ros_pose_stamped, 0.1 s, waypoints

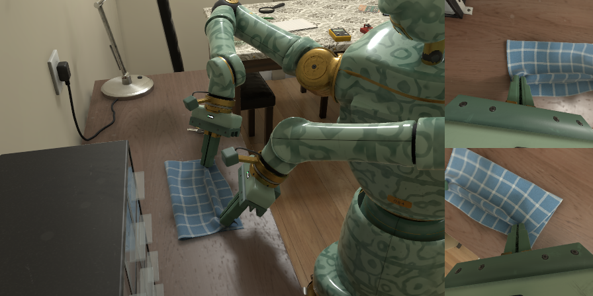R 452 -380 822, 42 0 -91, 1 -100 0, 2. L 583 -231 822, 34 -47 -82, -82 -58 0, 2. Camera 1085 144 1388, -67 -51 -54, -58 81 -4
right_pose: {position: {x: 0.4520, y: -0.3801, z: 0.8216}, orientation: {x: 0.977, y: 0.006, z: 0.214, w: 0.000}}
right_gripper: {position: 0.0022}
left_pose: {position: {x: 0.5831, y: -0.2308, z: 0.8224}, orientation: {x: 0.847, y: -0.439, z: 0.269, w: 0.137}}
left_gripper: {position: 0.0023}

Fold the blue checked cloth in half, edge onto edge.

right_pose: {position: {x: 0.4712, y: -0.3918, z: 0.8556}, orientation: {x: 0.977, y: 0.006, z: 0.213, w: 0.001}}
right_gripper: {position: 0.0029}
left_pose: {position: {x: 0.6019, y: -0.2413, z: 0.8554}, orientation: {x: 0.847, y: -0.439, z: 0.269, w: 0.136}}
left_gripper: {position: 0.0021}
